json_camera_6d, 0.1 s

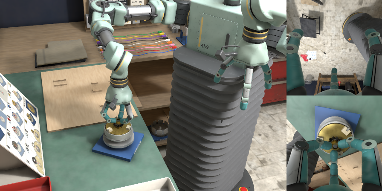R -87 92 1164, -4 87 50, -77 -34 54, 16, tips 0 -15 133, 17 8 133, -13 7 133. L 279 -19 903, -2 84 54, -73 -38 56, 142, tips 0 82 147, 71 -41 147, -71 -41 147. Base. Camera 1601, 2 -84 -54
{"right": {"position": [-0.087, 0.092, 1.164], "rotation": [-0.642, 0.361, -0.677, -0.766, -0.342, 0.544], "gripper": 0.016, "thumb": [0.000, -0.015, 0.133], "index": [0.017, 0.008, 0.133], "middle": [-0.013, 0.007, 0.133]}, "left": {"position": [0.279, -0.019, 0.903], "rotation": [-0.682, 0.387, -0.621, -0.731, -0.384, 0.564], "gripper": 0.142, "thumb": [0.000, 0.082, 0.147], "index": [0.071, -0.041, 0.147], "middle": [-0.071, -0.041, 0.147]}, "base": [0.000, 0.000, 0.000]}

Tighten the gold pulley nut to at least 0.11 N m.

{"right": {"position": [-0.088, 0.092, 1.165], "rotation": [-0.976, 0.052, -0.212, -0.208, -0.516, 0.831], "gripper": 0.001, "thumb": [0.000, -0.003, 0.125], "index": [-0.002, 0.001, 0.120], "middle": [0.003, -0.001, 0.121]}, "left": {"position": [0.278, -0.019, 0.903], "rotation": [-0.682, 0.386, -0.621, -0.731, -0.383, 0.565], "gripper": 0.142, "thumb": [0.000, 0.082, 0.147], "index": [0.071, -0.041, 0.147], "middle": [-0.071, -0.041, 0.147]}, "base": [0.000, 0.000, 0.000]}
